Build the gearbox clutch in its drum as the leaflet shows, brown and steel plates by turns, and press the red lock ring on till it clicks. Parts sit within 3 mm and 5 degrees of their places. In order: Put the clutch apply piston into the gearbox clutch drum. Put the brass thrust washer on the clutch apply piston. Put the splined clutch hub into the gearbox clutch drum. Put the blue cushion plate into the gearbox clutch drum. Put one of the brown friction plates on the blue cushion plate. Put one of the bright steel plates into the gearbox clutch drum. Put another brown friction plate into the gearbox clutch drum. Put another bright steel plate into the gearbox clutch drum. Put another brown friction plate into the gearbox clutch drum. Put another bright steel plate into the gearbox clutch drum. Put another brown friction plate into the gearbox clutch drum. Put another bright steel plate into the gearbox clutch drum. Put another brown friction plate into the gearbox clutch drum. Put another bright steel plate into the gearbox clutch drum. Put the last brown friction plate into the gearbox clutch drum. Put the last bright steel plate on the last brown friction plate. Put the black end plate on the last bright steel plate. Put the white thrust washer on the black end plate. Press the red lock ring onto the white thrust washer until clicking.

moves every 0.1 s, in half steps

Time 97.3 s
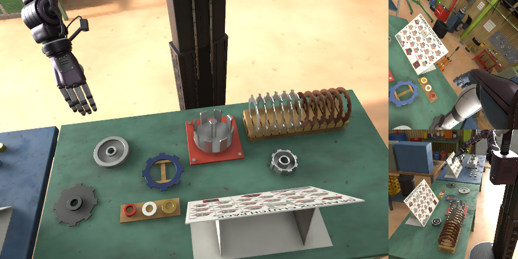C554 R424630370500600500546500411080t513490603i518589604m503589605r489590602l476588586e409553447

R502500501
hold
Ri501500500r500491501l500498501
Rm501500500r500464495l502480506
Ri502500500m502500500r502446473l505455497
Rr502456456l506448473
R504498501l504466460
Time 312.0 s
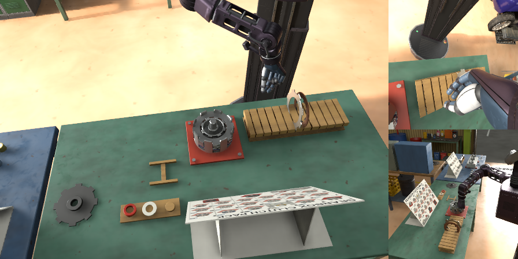C554 R552683420475585453571549551011t513527605i520551605m505551605r492534556l482533550e494614457

R578486493520534486500e549502466
R577486492520534486500e546506471
R577488492520534484500e544512475
R577488492520534484500
R577486492520534486500
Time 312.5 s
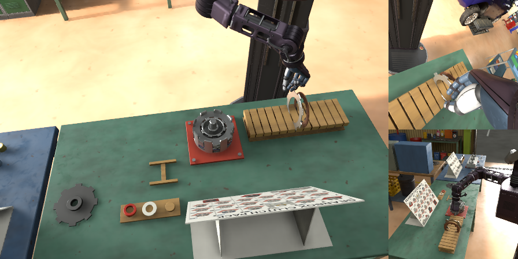C554 R571680419477594477589531535011t513527605i520551605m505551605r492534556l482533550e506616450

R577486492520534486500
R577486492520536484500
R565498495517530487500
R544514496511520491500
R523522499506510496500
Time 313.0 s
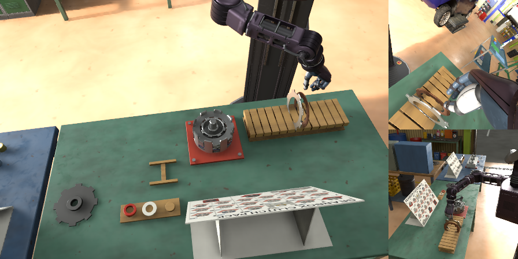C554 R587680417483599497598517514011t513527605i520551605m505551605r492534556l482533550e516620446

hold
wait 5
R501500503
hold
hold
R499514502
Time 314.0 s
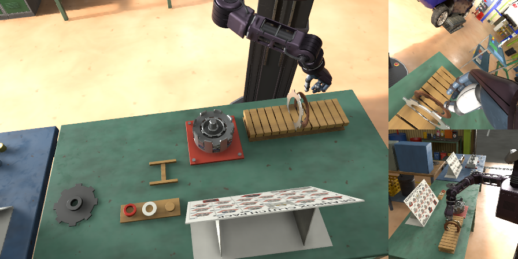C554 R588681418484599498598516513011t513527605i520551605m505551605r492534556l482533550e517622446

R497530501
R497544501
R500546500
R501538503
R503528503t500506500i500495500m500495500
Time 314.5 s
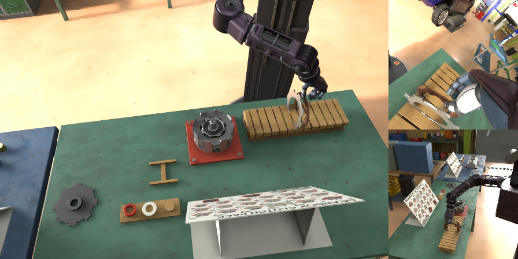C554 R587691417484599498598516513011t513527605i520551605m505551605r492534556l482533550e517627447

R503514503
R502506501t500506500i500495500m500495500
Rt500506500i500494500m500495500
Rt500502499i500496500m500499500
Rt500509496i499497498m500497498r500500499l500500499
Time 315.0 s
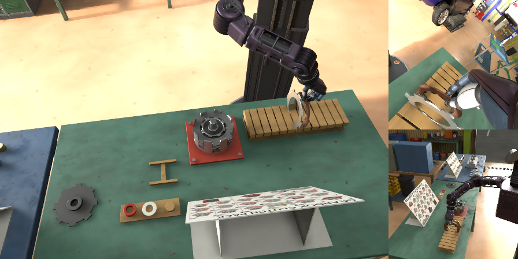C554 R587693417484599498598516513000t513532606i521545606m505545606r492534556l482533550e518629447

Rt501517492i498494496m499494496r500500497l500500498
Rt502521490i497492495m499492495
Rt502519492l500500498
Rr500500498l501500498
Rr500500498
Rr500500498l500500498
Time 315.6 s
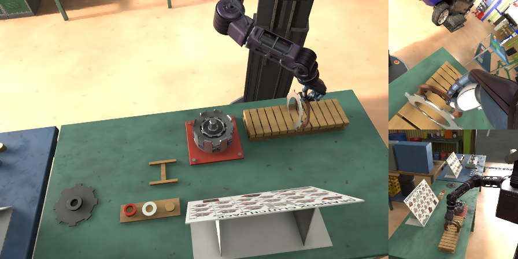C554 R587693417484599498598516513000t512535604i519545605m505545605r492534551l483533546e518629447

R503486503
R503464503i499492497r500500498l500500498
R502432501e492454493
R502402501
R501384503r500501498l500501499
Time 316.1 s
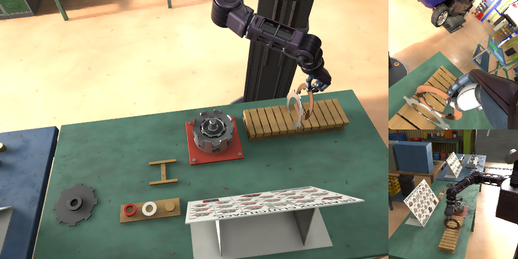C554 R587678417484599498598516513000t513535604i520546605m505545605r492533549l482533544e516621446

R503378503
R503376503
R501378503e500430500
R493402502498494506500e501436503
R478442501497486514500i497491496r499501499l500501499e503448503
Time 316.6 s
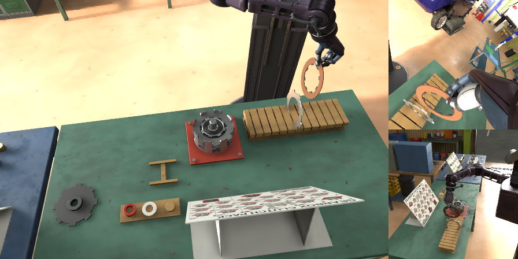C554 R586651417482598496597518515000t513535604i520546605m505546605r492534548l482534544e514605446

R465484503495478521500e506460502
R455508502494474525500e505456504
R451522502490470528500e506450506
R451524502490470528500e508452507
R450524504488470528500e506456508
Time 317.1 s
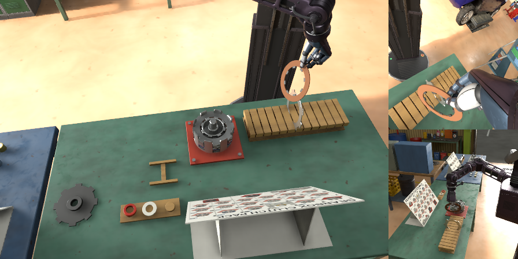C554 R574654417464592484585539534000t512535604i519546605m505545605r491535547l482535543e515594447

R448524504487470527500e506462508
R446526503484470528500e501470509
R448524504485470526500e496484507
R448524504483470526500e489490507
R448524504482470523500e487490508
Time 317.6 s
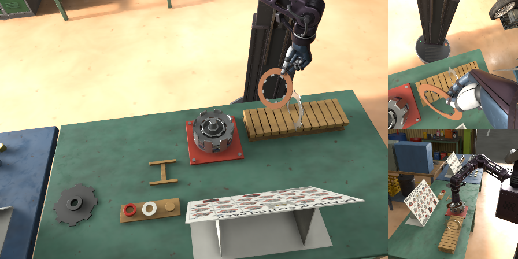C554 R560660417452579461563562547000t512535604i519546605m505545605r491535547l482535543e514588450

R447526505482470523500
R447526505480470523500
R447526505478470522500e475502511
R446526505478470520500e468508513
R446526505477470519500
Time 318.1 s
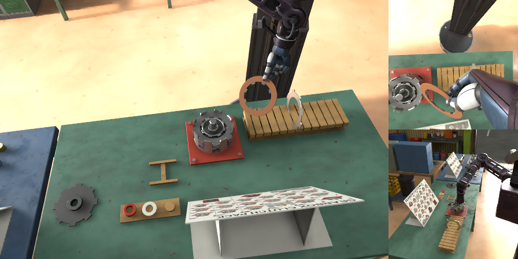C554 R546667416452561436538579547000t512535604i519546605m505545604r491535547l482535543e508588452

R444526502475470519500
R444526502473470516500
R446526505474470514500e448532523
R446526505474470514500e438546528
R444528504472470514500e431552536
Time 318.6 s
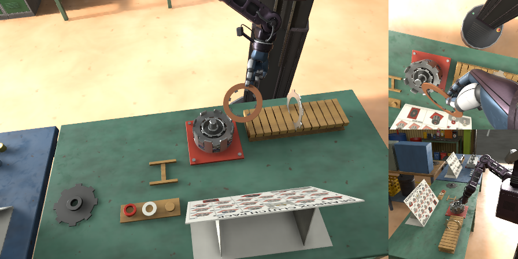C554 R532673416465539414516592535000t512535604i518546605m505545604r491535547l482535543e497594457

R444526502471470511500e427560547
R444526502471470509500e419570564
R444526502470470507500e413578582
R442528502470468507500
R443526500468468506500
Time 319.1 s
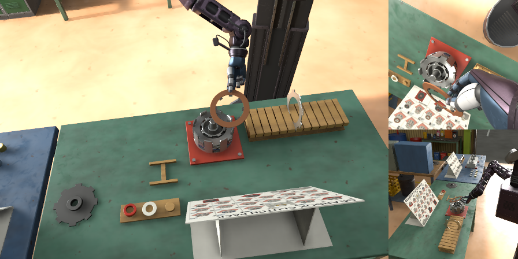C554 R518679416487515402504599514000t512535604i518546605m505545604r491535547l482535543e478610473

R443526500469468504500e439572612
R443526500467470504500e446580621
R437526500467470504500t501517492r500501500
R443536500472472503500
R458556499478476501500
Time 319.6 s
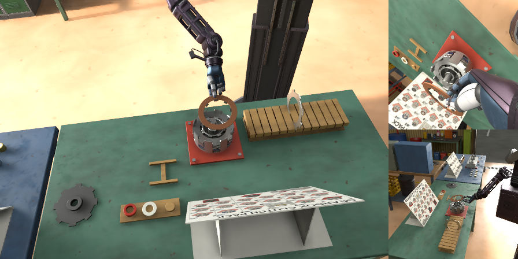C554 R505686415511489401501599489000t512534604i518546605m505545604r491536547l482535543e468623496

R475568500487484500500
R489568501
R500550500498498499500
R504526499
hold
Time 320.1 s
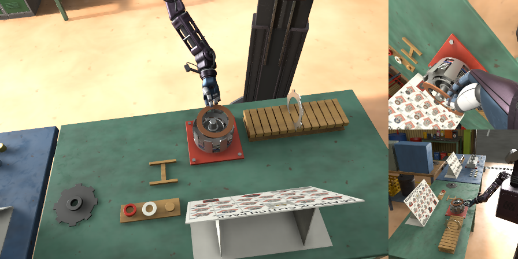C554 R502698415517485402502599486000t512534604i518545605m505545604r491536547l482535543e470633497

R502498501
hold
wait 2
R503498499
hold
R503498499
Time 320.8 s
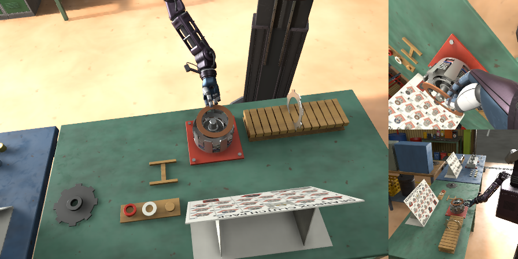C554 R502698415516486402502599486000t512534604i518545605m505545604r491536547l482535543e470633497

hold
hold
R503500499495504503500
R502502501492508504500
R502504501490512503500
R502502501490512503500
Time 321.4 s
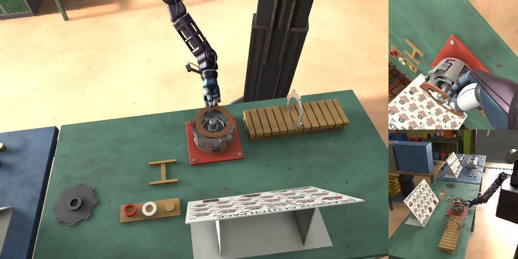C554 R502698415512482402499598482000t512534604i518545605m505545604r491536547l482535543e471635496

hold
hold
hold
R503502499
R503506499
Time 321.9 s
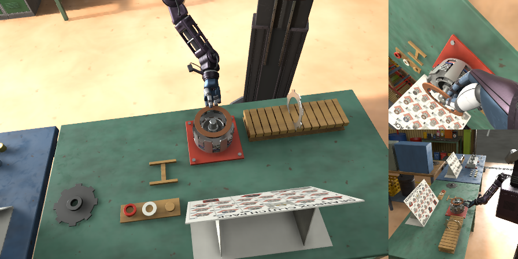C554 R502699415509480403498598479000t512534604i518545605m505545604r491536547l482535543e471636496

R503510499504500501500
R502516501510500501500t501519492i500492497m500493497
R502516501518502502500
R503514499527502503500
R501508496531502502500i499495498
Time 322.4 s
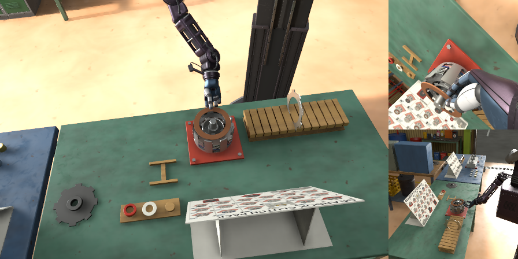C554 R502701415509493401496600493000t512533605i520544604m505543605r491536547l482535543e471634494

R501508496533500503500
R501506496533500503500
R503506499531502502500
R503504499525502502500e503474480
R503504499518502502500
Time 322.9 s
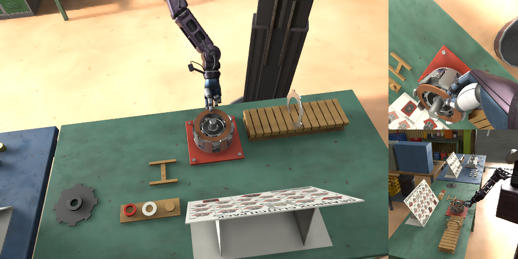C554 R502703415508517402494598517000t512534604i520545605m505543605r491536547l482535543e471625488

R503504499510500501500
Re500500500
hold
R500504500
hold
Rt501510496i499497499m499497498
R501504503t501500500i501500500m500499500e497506508
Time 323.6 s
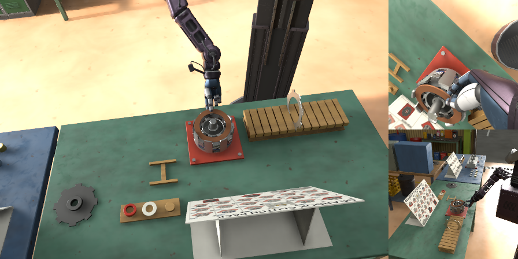C554 R502703415508520402494598520000t512534604i520545605m505543605r491536547l482535543e471625487

Rt500498500i500502500m500502500e497506508
Rt500498500i500503500m500504500
R500504506m500504500
R498504512e495506515
R497504520i501503500m501505501e492508525
